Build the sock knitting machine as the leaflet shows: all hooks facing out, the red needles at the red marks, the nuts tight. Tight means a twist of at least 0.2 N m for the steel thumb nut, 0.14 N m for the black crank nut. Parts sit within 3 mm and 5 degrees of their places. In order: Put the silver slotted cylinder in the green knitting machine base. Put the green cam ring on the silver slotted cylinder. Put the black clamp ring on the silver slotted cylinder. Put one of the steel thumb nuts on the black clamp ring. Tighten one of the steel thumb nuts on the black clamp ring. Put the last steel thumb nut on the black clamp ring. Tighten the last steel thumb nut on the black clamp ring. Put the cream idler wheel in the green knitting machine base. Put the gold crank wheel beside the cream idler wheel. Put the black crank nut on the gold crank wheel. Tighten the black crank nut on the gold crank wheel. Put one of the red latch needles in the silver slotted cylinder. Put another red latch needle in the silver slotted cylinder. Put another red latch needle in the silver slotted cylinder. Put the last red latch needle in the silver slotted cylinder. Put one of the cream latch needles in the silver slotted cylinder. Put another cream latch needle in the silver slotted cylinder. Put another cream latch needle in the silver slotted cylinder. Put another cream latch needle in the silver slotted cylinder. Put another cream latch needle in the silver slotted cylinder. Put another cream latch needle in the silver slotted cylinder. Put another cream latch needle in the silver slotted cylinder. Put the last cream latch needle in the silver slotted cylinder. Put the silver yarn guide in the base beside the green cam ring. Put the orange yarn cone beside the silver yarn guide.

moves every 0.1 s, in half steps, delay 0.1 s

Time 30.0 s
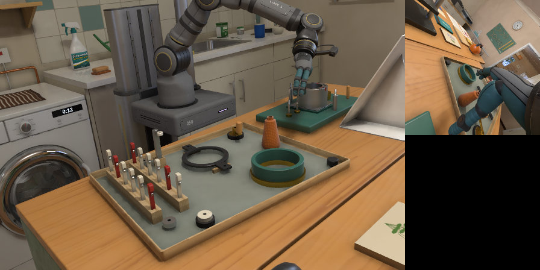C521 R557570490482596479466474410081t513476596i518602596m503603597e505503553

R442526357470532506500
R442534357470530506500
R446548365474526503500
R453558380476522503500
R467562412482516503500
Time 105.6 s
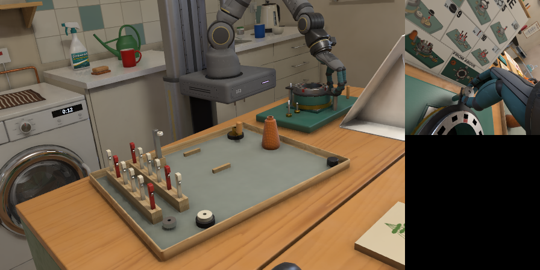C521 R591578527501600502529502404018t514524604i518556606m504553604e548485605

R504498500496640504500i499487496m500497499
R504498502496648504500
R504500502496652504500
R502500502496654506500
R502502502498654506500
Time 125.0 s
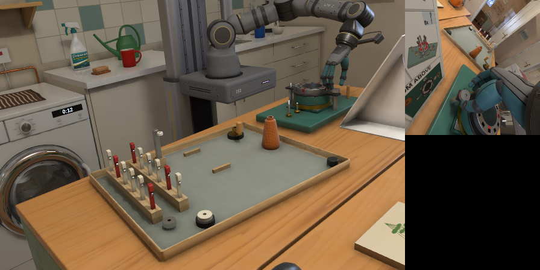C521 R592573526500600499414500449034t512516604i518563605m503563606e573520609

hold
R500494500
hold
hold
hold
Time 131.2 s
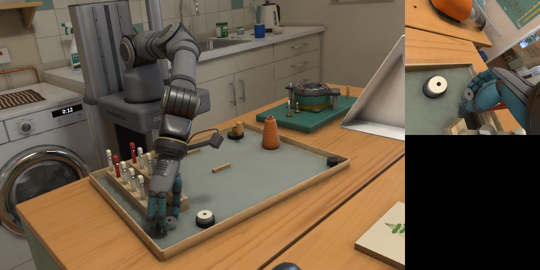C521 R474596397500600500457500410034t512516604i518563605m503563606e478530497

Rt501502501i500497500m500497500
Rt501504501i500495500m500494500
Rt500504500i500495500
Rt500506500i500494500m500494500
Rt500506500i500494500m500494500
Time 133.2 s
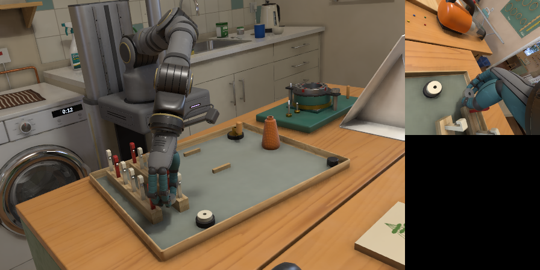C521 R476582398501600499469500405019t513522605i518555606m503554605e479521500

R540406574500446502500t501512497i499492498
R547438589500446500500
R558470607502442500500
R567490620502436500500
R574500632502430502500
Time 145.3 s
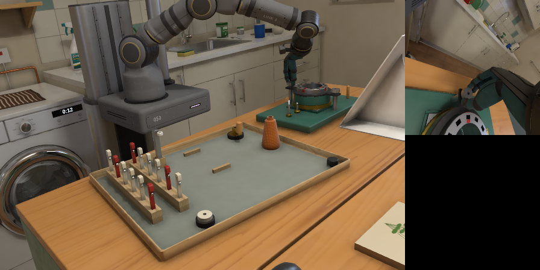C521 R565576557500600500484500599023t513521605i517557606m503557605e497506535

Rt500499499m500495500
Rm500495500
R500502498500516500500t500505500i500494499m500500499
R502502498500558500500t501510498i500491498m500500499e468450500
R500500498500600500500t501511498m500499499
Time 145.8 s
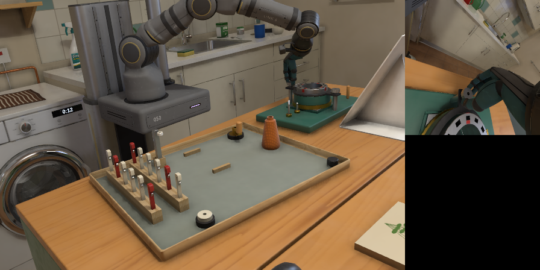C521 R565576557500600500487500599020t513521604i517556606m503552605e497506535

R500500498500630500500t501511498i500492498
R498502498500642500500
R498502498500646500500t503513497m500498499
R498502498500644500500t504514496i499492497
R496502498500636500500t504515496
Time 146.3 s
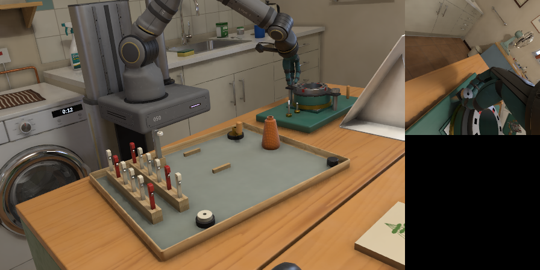C521 R565576557499600500566500575018t511522605i518554606m503552605e485490538

R496502500500626500500m501498499
R498502500500614500500i499491497
R498502502500606498500i499490497m501497499
R500502504500600498500e480510643
R500504504498604498500
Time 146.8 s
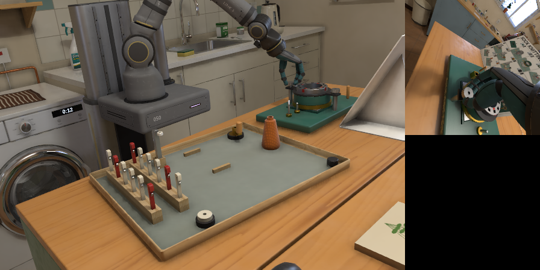C521 R564576556498600501600502503018t511524604i518555605m504553605e477482555

R500502502498614498500e484562681
R502500502496626498500t505513497m500496499
R502496504494636498500
R504496504494644498500
R504498506494646498500
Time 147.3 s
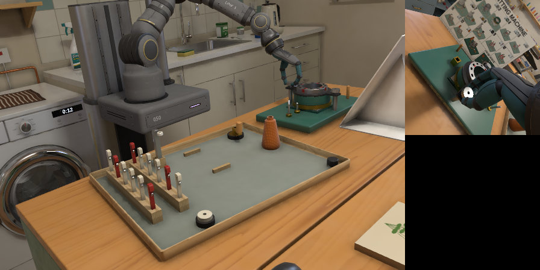C521 R564577556499600503572503431018t513522605i517554605m504552604e475493586

R502498506494648498500
R502500504494648500500
R502502504496648500500
R502502504496648502500t507515496
R500502502498628502500t504508498i500495499m500497499
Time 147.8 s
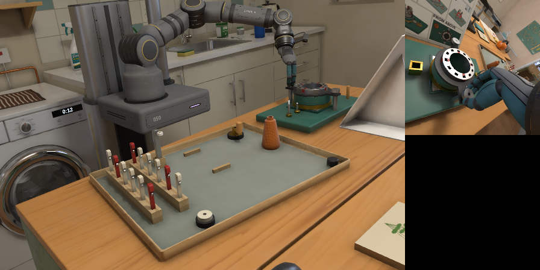C521 R565576557501600501481501402018t510523605i517554605m503553605e487516594

R498502502498586504500t501500500i500499500m500499500
R498500500t500498500i500499499m500499499
Rt501497500i500500499m500500499
R498502502500506502500t501497500i500501499m500501499
Rt501497500i500502500m500501500
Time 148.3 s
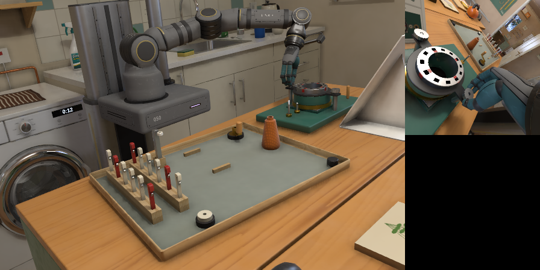C521 R565576557501600500438500421023t510521604i517557605m503556605e500526580

Rt501494500i500507500m501507500
Rt501496500i500507500m501508499
Rt501497500i500504500m500506500
Rt501499500m500502500
Rt501500500i500499500m500499500
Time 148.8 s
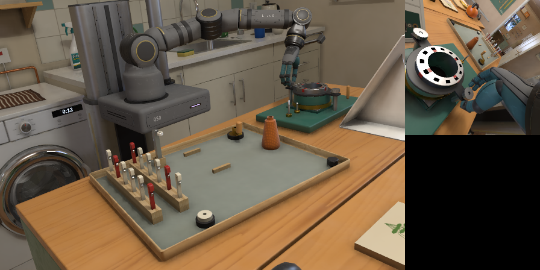C521 R565576557500600500438500422034t512516604i517563605m504563605e500526580

Rm500499500
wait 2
R500498498500456500500
R500498498500412500500e429454588
R500496498500374500500
R498496498500358500500
R498496496498352500500
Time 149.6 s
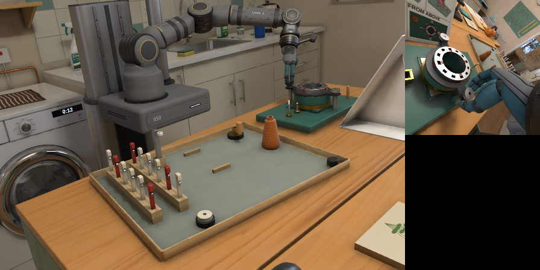C521 R565576557501600501476501403034t512516604i517563605m504563605e493521589

R496496498498350500500
R496498500498350498500
R496502500498350498500
R494506498498354498500
R494506498500358498500
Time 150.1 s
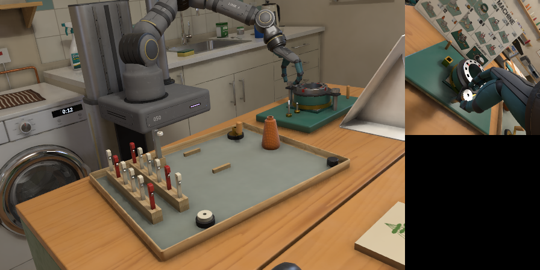C521 R565575557499600501568502427034t512516604i517563605m504563605e476500593

R496500500500370498500e502408322
R500494502500384496500
R504490502500394494500m500503501e507466343
R504490498502398496500e512486355
R504490498502394496500e517504373
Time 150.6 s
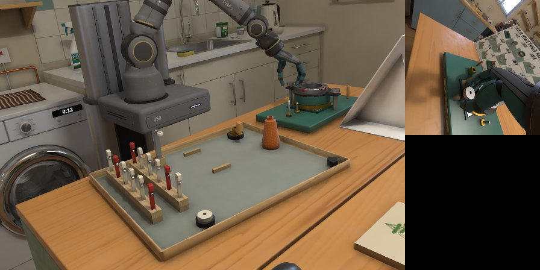C521 R564577557498600500600502500034t512516604i517563605m503563605e476483562

R504494498504386496500e526518388
R506494500504374496500
R504494500506364498500m500499500
R504496498506356498500
R502498496504352500500
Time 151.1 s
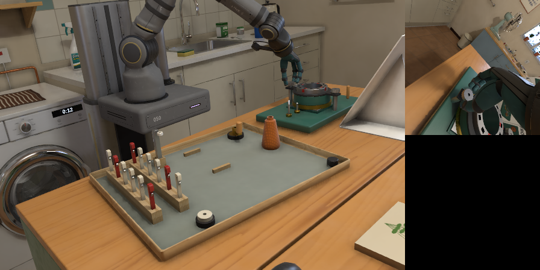C521 R564576557499600498570502572034t512516604i517563605m503563605e481486542

R500502494504352500500
R500506494502362502500t500503500i500497500m500496500
R498506492502402502500t500505500i500496500m500495500
R498506494500444502500i500496500m500495500
Rt500504500i500496500m500495500
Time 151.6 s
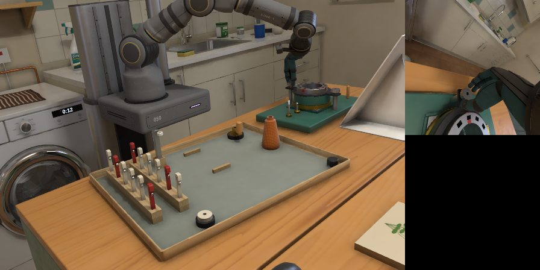C521 R565576557500600500489500599028t512519604i517560605m503559605e496504535

Rt500504500i500496500m500495500
Rt500504500i500496500m500495500
Rt500504500i501500500m500494500
Rt500502499i500498499m500499499
Rt501507498i500495499m500498498
Rt501512497i499492498m500497498
Rt501509498i500494499
Rt501509498m500496499
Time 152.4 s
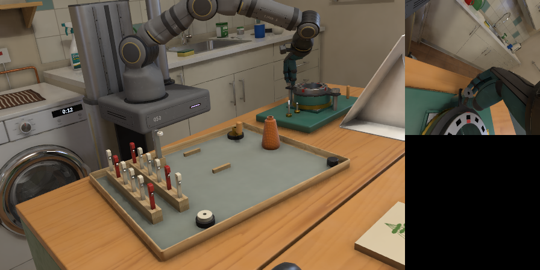C521 R565576557499600500483500599019t513523604i518556605m503553605e497507536

R498500500500510500500i500493499
R500500500500548500500
R500500500500590498500t501510497i499493498
R500502500500624498500e426404508
R498502498500640498500t501511497
R498502498500648500500t502513497
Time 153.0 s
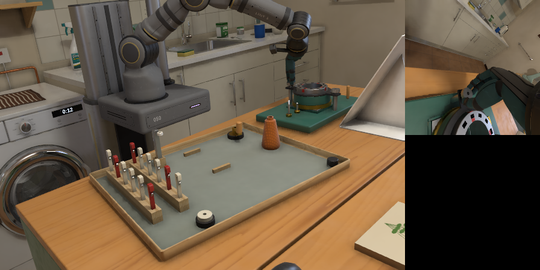C521 R565576557500600500519501598018t512522604i518554605m503552605e491498535

R498502498502646500500t502515496i500494498
R498502498500640500500
R498504498500630500500
R498504500500620498500
R498504500500608498500
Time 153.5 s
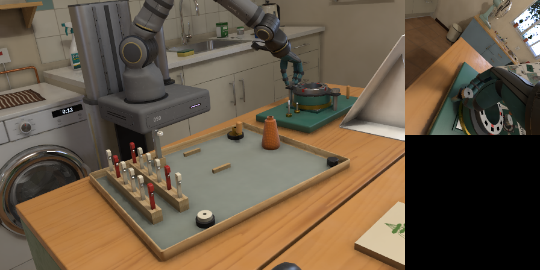C521 R564576557498600500591502541018t511523604i518555605m503553605e479484545

R500502502500600498500t503513497i499492498m501495498e480506643
R500504502498602498500e483530661
R502504502498614500500
R502500502496626498500
R504498502494636498500
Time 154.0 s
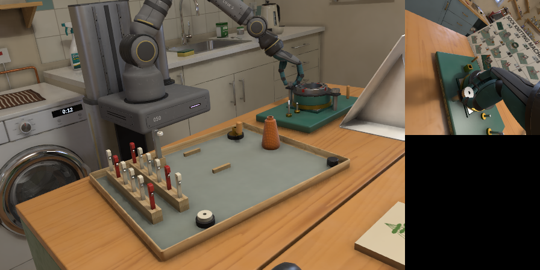C521 R564577556498600502596502470018t512524604i518556605m504553605e476486572

R504494504492642496500
R504496504494646498500
R504498504494648498500t503514496m500497499
R502498504496648500500
R502500504496648500500
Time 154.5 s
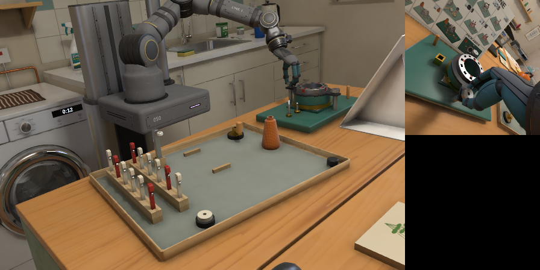C521 R564577557500600502532502405018t510522605i517554605m504552605e480509596

R502500502496648502500t507515496i500494498
R502502502496632504500t505509498i500496499m500497499
R500502500498590504500t501501500i500498500m500498500
R500502498498548504500t500498500i500499499m500499499
Rt500497500i500500499m501499499
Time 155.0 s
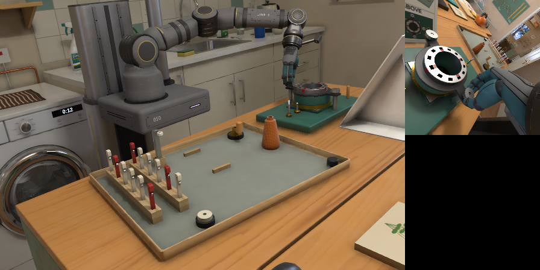C521 R565576557501600500445501417020t509524604i517556606m503556606e498525583

R498502500500506502500t501497500i500501500m501500499
Rt501497500i500502500m500501499
Rt501494500i500506500m500507499
Rt502496500i500505500m500508499
Rt502497500m500505500
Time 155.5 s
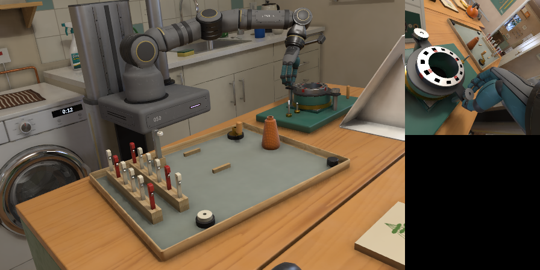C521 R565576557500600500438500422027t510518604i517559605m503558605e500526580

Rt502499500
hold
Rt501500500m500499500
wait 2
R500498500500456500500
R502496500500412500500
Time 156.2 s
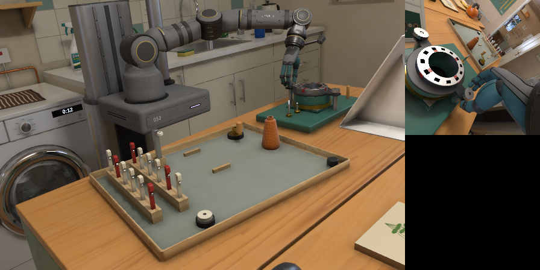C521 R565576557500600500438500421034t512516604i518562605m503563605e500526580

R500494502500374500500e400432608
R496494500498358500500
R496494498498352500500
R494496496498350498500
R496498496498350498500
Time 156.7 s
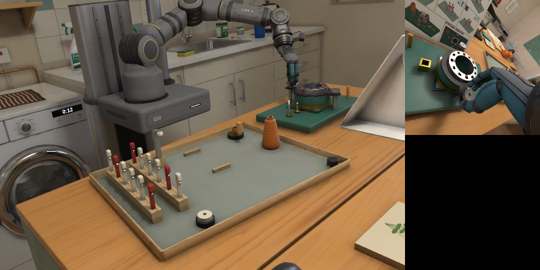C521 R565575557500600501516501401034t512516604i517562605m503563605e485514595

R494504498498352500500
R496506498498354500500
R496506500500360498500
R498500502502370496500e502404320
R500494502502382494500
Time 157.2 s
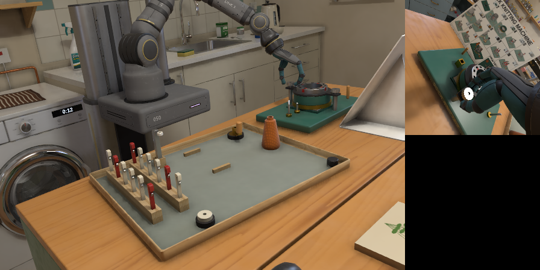C521 R564577557497600501590503457033t512516604i517562605m503560604e475491583

R502490502500392494500m500503501e509464337
R504488498500394496500m500503501e512486353
R504490498502392496500m500501500e519504373
R506496500504384496500e530522390
R506498500506374498500
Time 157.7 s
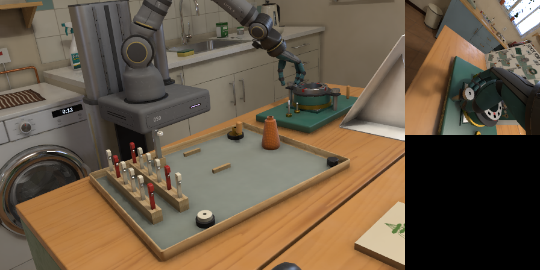C521 R564577557498600498596503529034t512516604i517562605m503563605e477483552

R504496500506362498500
R502496498504356498500
R500498494504352500500
R498502494504352500500
R498506492502364502500t500504500i500497500m500497500
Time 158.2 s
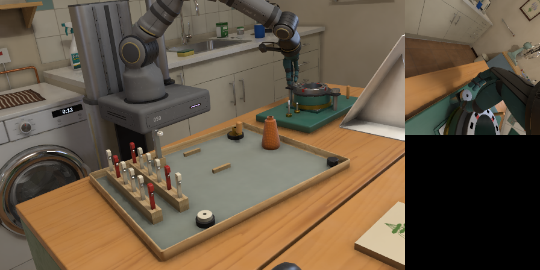C521 R565576558500600499534501594034t512516604i517562605m503563605e487492538

R496506492502406502500t500505500i500496500m500496500
R496506494500448502500i500496500m500496500
Rt500504500i500496500m500496500
R498502498500494500500t500503500i500496500m500496500
Rt500504500i500496500m500496500
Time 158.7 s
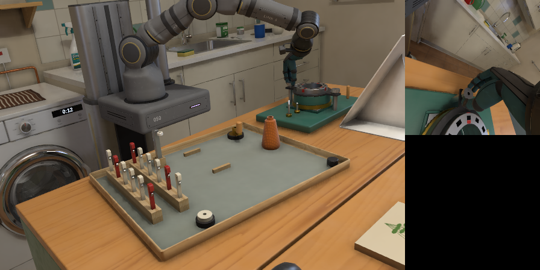C521 R564576557500600500483500599024t512521604i517557605m503558605e497506536

Rt500498500i500495500m500496500
Ri500501500m500496500
Rm500496500
Rm500495500
R500502498500514500500t501504499i500496499m500500499
R500502500500552500500t501509499i500492499m500498499
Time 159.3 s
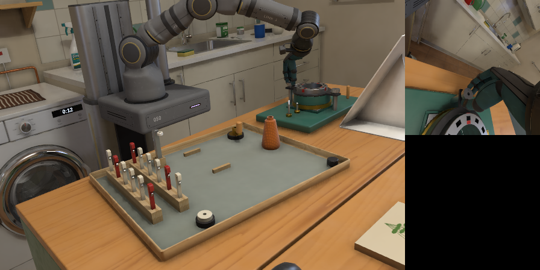C521 R564576557500600500483500599023t512519604i518557605m503553606e497506536

R500502498500594500500t501513497i500491498m500497498
R500500498500626500500t501509499i500494499m500497499e427404512
R500500498500642500500t502510498i499493498m500497499
R500500498500648500500t502512497
R498502496500646500500t503514497i499492498m500497499
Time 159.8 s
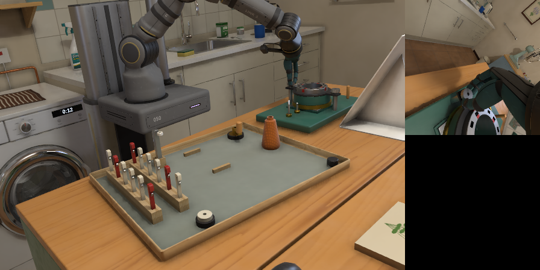C521 R565576557499600500548501588019t511521604i518553605m503552605e488494537

R496502496500638500500t503515496
R496504498500628500500
R496504500500618498500i500491497
R498504502500608498500
R498504502500600498500e480510645
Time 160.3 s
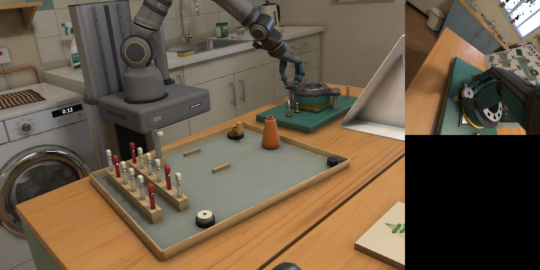C521 R564577556498600500598502517018t512523604i518555606m503552605e478483550

R500504504498604498500t503511497i499489496e483532663
R500502502498614500500
R502500502496626500500
R504496504494636498500
R504496506492644498500
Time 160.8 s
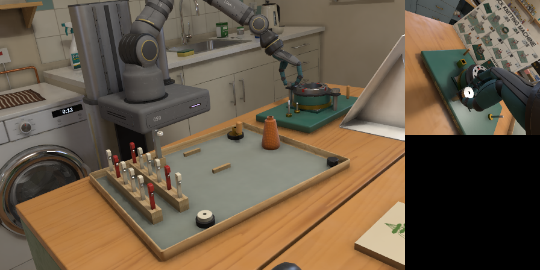C521 R564577556498600503584503445017t512523604i518555605m503551604e475489579

R504498506492646498500
R502498506494648498500
R502500504496648500500t505514497i499492498
R500500504496648500500
R502502502496648502500
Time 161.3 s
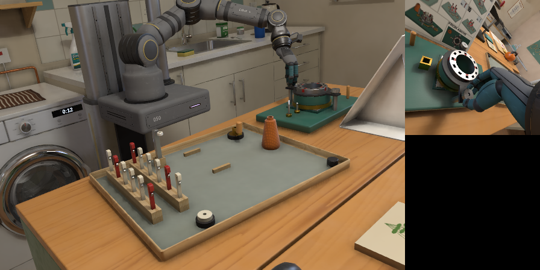C521 R565576557501600502501502400019t509522604i518554605m503553605e483513596

R498502500498628504500t503507499i500495499m501497499
R496504500498586504500t499499500i500499500m500498500
Rt498497500i500500499m500498499
Rt499497500i500501499m500499499
R496502502500506502500t499497500i500502500m500500499
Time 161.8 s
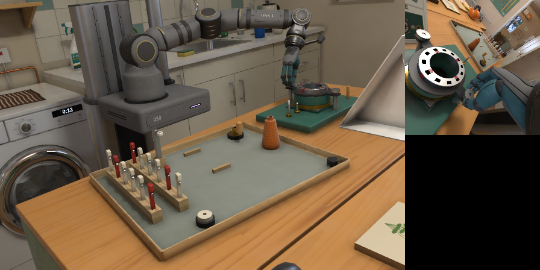C521 R565576557501600500439500421021t510521604i518555605m502555606e500525581

R498502502t500496500i500503500m500502499
Rt501495500i500506500m500508499
Rt502497500i499507500m501508500
Rt502498500i500505500m501505500
Rt502499500i500501500
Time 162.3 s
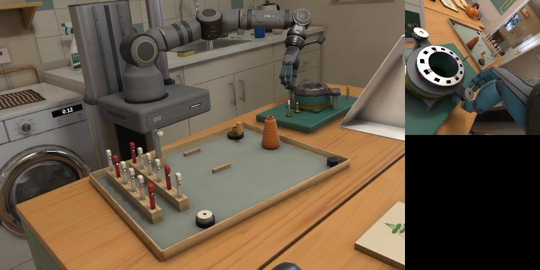C521 R565577557500600500438500422033t511516604i518562605m503562605e500526580

hold
Rt501500500
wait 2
R500500500500456500500
R500498498500412500500e429456590
R498494500500374500500
R496492498500358500500
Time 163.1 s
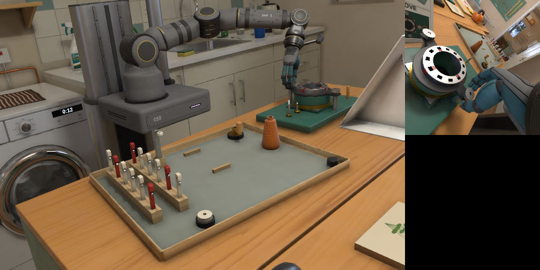C521 R565577557500600500451500413034t512516604i518562605m503563605e497524585

R496492498498352500500
R494494498498350500500
R494498498498350498500
R494502498498350498500
R496504498498354498500
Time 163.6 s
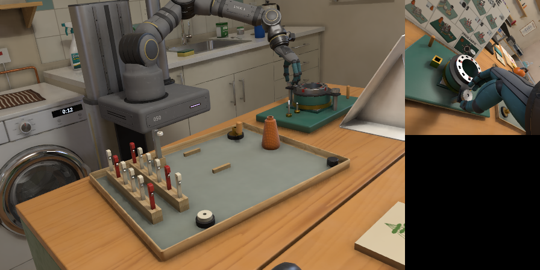C521 R565575557500600502544502410034t512516604i518562605m503563605e478505596

R496506500500358498500
R498500502500370498500e502406322
R500494502500382496500e506436323
R504490502500392494500m500503501e507466341
R504490498502394496500m500502501e512486353
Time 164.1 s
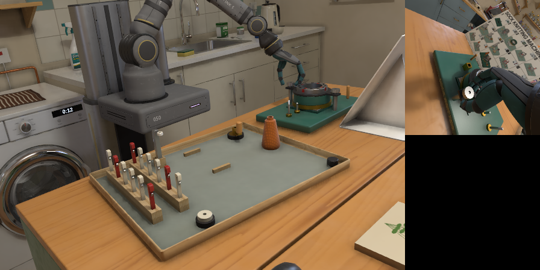C521 R563577557497600500598503480033t512516604i518562605m503562605e476484569

R506490498502392496500e519504371
R506492498504384496500m500499500e530520390
R506494500506374496500m500499500
R504496500506362498500
R502498498506356498500
